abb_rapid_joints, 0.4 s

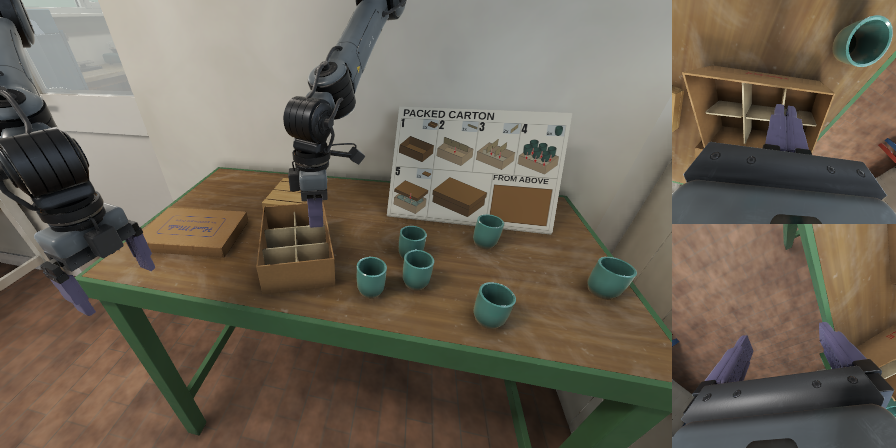R joints -26 13 -16 98 -12 -69 -16, 227 -199 132, 0 0 -100, -73 69 0, 94. L joints -24 27 -40 100 -8 -65 -50, 150 155 124, 0 0 -100, 97 -23 0, 4. Torso joints 786. Base. Camera 679 31 484, -78 25 -57, 32 95 -2
T_ROB_R: MoveAbsJ [-25.8,12.9,-15.9,98.1,-11.7,-69.4,-15.7], vmax, fine, tool0;
T_ROB_R: g_MoveTo 94.0;
T_ROB_L: MoveAbsJ [-24.0,27.1,-39.6,100.2,-8.1,-64.5,-49.5], vmax, fine, tool0;
T_ROB_L: g_MoveTo 3.7;
Set_torso [785.5];
Set_base [0.0,0.0,0.0];

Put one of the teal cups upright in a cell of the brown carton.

T_ROB_R: MoveAbsJ [-25.8,12.9,-15.9,98.0,-11.7,-69.4,-15.7], vmax, fine, tool0;
T_ROB_L: MoveAbsJ [-20.2,21.6,-22.1,94.3,-26.7,-64.7,-52.2], vmax, fine, tool0;
T_ROB_L: g_MoveTo 6.9;
Set_base [-0.2,-0.1,0.0];
